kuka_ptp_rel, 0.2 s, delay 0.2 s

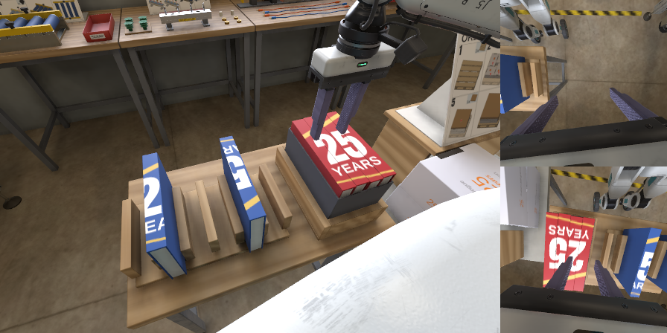R joints 111 74 -99 112 -80 98 -132, 393 -363 240, -1 0 -100, 17 99 0, 54. L joints 112 53 -97 80 -79 102 -153, 508 360 300, 0 0 -100, 0 100 0, 128. Torso joints 385. Base. Head -28 49. Camera 139 -37 559, 57 -31 -76, -47 -88 0

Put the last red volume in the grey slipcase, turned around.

R: PTP_REL {A1 1.98, A2 -0.02, A3 2.09, A4 0.37, A5 2.50, A6 3.23, A7 1.40}
L: PTP_REL {A1 -0.03, A2 -0.05, A3 -0.01, A4 -0.10, A5 -0.01, A6 -0.01, A7 -0.05}
